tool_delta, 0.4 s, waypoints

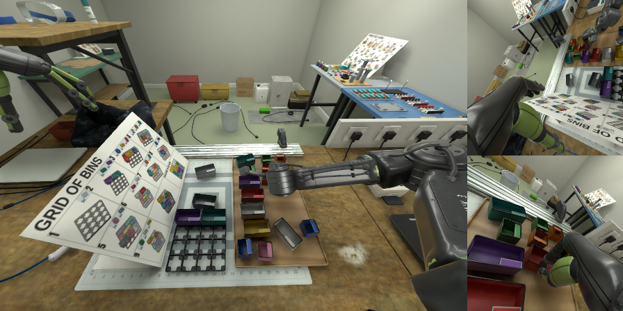R 148 497 372, 5 99 15, 30 -16 94, 0, tips 15 39 124, 16 53 125, 6 44 74, -10 40 65, -21 39 59. L -350 156 278, 0 100 0, -69 0 -72, 96, tips 15 12 123, 21 -106 124, 4 -106 125, -13 -107 122, -28 -104 102. Base. Camera 543, 0 69 72, 100 0 0

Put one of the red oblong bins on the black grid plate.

R500505471t501507498i501492498m500500495r500500496l501501496 L500500500 B500500500
